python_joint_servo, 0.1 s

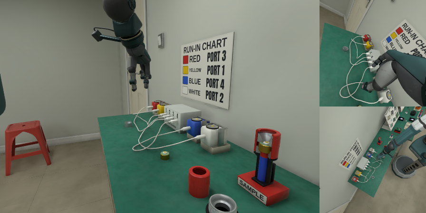R joints -76 33 105 5 0, 187 579 1007, 0 0 -100, 24 97 0, 40, tips 15 9 124, 15 84 125, 6 44 75. Torso joints 707. Base. Camera 354 19 1060, -18 96 -21, 98 18 -1
arm.servo_j([-1.329, 0.574, 1.840, 0.082, 0.000])
arm.gripper.move(0.040)
arm.move_thumb(0.015, 0.009, 0.124)
arm.move_index(0.015, 0.084, 0.125)
arm.move_middle(0.006, 0.044, 0.075)
torso.move(0.707)
base.move(0.000, 0.000, 0.000)

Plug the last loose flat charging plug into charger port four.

finish()
